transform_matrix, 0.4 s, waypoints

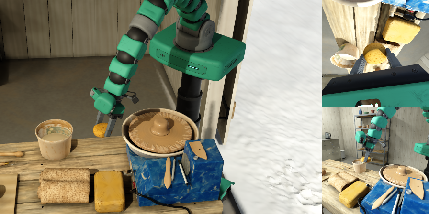R 714 30 198, 29 -10 -95, 38 93 1, 57. Camera 1834 923 1295, -71 -42 -57, -55 83 7
matrix: -0.880 0.377 0.290 0.714 0.363 0.926 -0.104 0.030 -0.308 0.014 -0.951 0.198; gripper: 0.057

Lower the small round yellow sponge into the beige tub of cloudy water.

matrix: -0.906 0.309 0.291 0.721 0.297 0.951 -0.085 -0.068 -0.303 0.009 -0.953 0.190; gripper: 0.056
